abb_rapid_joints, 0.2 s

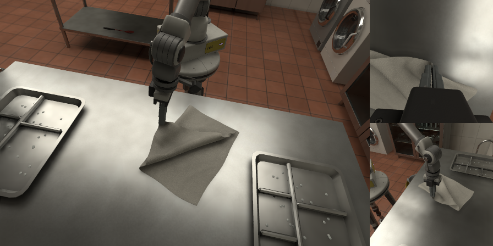R joints 27 38 -26 93 17 52 79, 388 -380 51, -2 -4 -100, -68 73 -2, 2. Torso joints 241. Camera 779 -623 577, -49 43 -76, 57 82 9
MoveAbsJ [26.9,38.0,-25.5,93.0,16.7,51.9,79.3], vmax, fine, tool0;
g_MoveTo 2.3;
Set_torso [241.0];

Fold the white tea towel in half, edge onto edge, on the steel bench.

MoveAbsJ [23.7,36.8,-26.0,89.8,11.6,54.2,76.2], vmax, fine, tool0;
g_MoveTo 0.0;
